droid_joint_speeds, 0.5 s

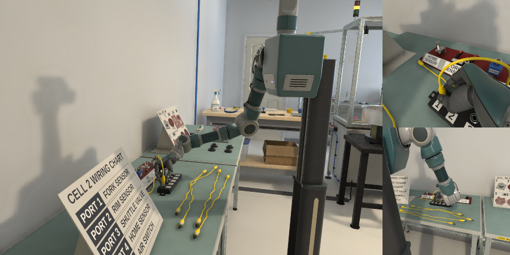R joints 7 20 -13 72 74 -43 -14, 514 -108 48, -6 68 -73, 100 8 0, 1, tips 19 35 123, 16 57 125, 7 45 62, -10 43 56, -22 42 51. Torso joints 915. Base. Camera 459 1193 535, -5 -98 -18, -100 4 3

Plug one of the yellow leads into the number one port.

[-0.01, 0.01, 0.00, 0.03, -0.01, -0.01, 0.03, 0.94, 0.001, -0.067, 0.028, -0.012, 0.066, 0.034, 0.000, 0.000, 0.000, 0.000, 0.000, 0.000, 0.000, 0.000, 0.000, 0.001, 0.000, 0.000, 0.000]
